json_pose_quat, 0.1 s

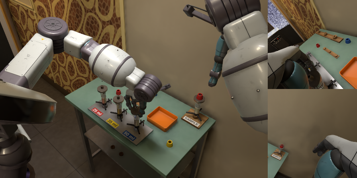R 678 -143 545, 0 0 -100, 100 0 0, 119, tips 21 -13 152, 30 130 154, 6 130 155. L 639 216 153, 0 1 -100, -14 -99 -1, 46, tips 21 -25 153, 33 -92 155, 8 -91 154. Base. Camera 120 -386 934, 50 59 -63, 75 -66 -2
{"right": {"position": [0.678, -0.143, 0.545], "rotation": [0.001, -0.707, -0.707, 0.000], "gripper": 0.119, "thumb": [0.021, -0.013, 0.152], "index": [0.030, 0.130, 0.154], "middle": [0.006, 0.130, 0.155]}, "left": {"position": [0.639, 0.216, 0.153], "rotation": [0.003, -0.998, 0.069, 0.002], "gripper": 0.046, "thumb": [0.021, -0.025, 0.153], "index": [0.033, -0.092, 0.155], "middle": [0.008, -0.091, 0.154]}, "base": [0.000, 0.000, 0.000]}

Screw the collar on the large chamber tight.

{"right": {"position": [0.678, -0.143, 0.544]}, "left": {"rotation": [0.003, -0.988, 0.152, 0.002], "gripper": 0.032, "thumb": [0.024, -0.054, 0.146], "index": [0.032, -0.076, 0.151], "middle": [0.008, -0.078, 0.150]}}
